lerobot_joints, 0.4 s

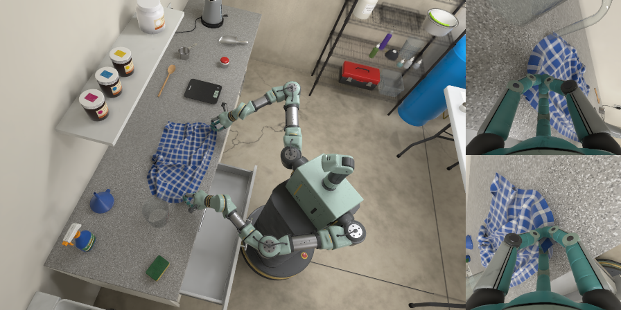R joints 69 131 -88 124 74 -46 -117, 212 -678 967, 49 -41 -76, -59 49 -64, 0, tips 0 -6 146, 7 0 147, -8 5 146. L joints 80 -18 -87 63 59 -51 -123, 559 -358 964, 48 -67 -57, 37 -43 82, 0, tips 0 2 147, 4 -7 148, -6 -3 146. Torso joints 333. Camera 765 154 2348, -34 -38 -86, -84 53 10
{"right_j1.pos": 68.7, "right_j2.pos": 131.4, "right_j3.pos": -87.6, "right_j4.pos": 123.6, "right_j5.pos": 74.1, "right_j6.pos": -46.1, "right_j7.pos": -117.2, "right_grip.pos": 0, "right_thumb_x.pos": 0.0, "right_thumb_y.pos": -6.5, "right_thumb_z.pos": 146.5, "right_index_x.pos": 6.8, "right_index_y.pos": 0.1, "right_index_z.pos": 146.5, "right_middle_x.pos": -8.3, "right_middle_y.pos": 5.4, "right_middle_z.pos": 146.2, "left_j1.pos": 79.8, "left_j2.pos": -18.4, "left_j3.pos": -86.5, "left_j4.pos": 63.3, "left_j5.pos": 59.5, "left_j6.pos": -51.4, "left_j7.pos": -123.0, "left_grip.pos": 0, "left_thumb_x.pos": 0.0, "left_thumb_y.pos": 2.3, "left_thumb_z.pos": 147.0, "left_index_x.pos": 3.9, "left_index_y.pos": -6.6, "left_index_z.pos": 147.6, "left_middle_x.pos": -6.4, "left_middle_y.pos": -3.0, "left_middle_z.pos": 145.9, "t1.pos": 333.3}

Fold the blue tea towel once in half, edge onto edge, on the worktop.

{"right_j1.pos": 68.7, "right_j2.pos": 131.5, "right_j3.pos": -87.6, "right_j4.pos": 123.6, "right_j5.pos": 74.1, "right_j6.pos": -46.0, "right_j7.pos": -117.2, "right_grip.pos": 27, "right_thumb_x.pos": 0.0, "right_thumb_y.pos": 21.6, "right_thumb_z.pos": 125.7, "right_index_x.pos": -27.5, "right_index_y.pos": -16.3, "right_index_z.pos": 114.5, "right_middle_x.pos": 24.7, "right_middle_y.pos": -14.6, "right_middle_z.pos": 116.1, "left_j1.pos": 79.9, "left_j2.pos": -18.4, "left_j3.pos": -86.5, "left_j4.pos": 63.4, "left_j5.pos": 59.6, "left_j6.pos": -51.4, "left_j7.pos": -123.0, "left_grip.pos": 13, "left_thumb_x.pos": 0.0, "left_thumb_y.pos": -11.7, "left_thumb_z.pos": 136.0, "left_index_x.pos": -16.4, "left_index_y.pos": 8.7, "left_index_z.pos": 130.7, "left_middle_x.pos": 13.5, "left_middle_y.pos": 7.4, "left_middle_z.pos": 131.5, "t1.pos": 333.3}
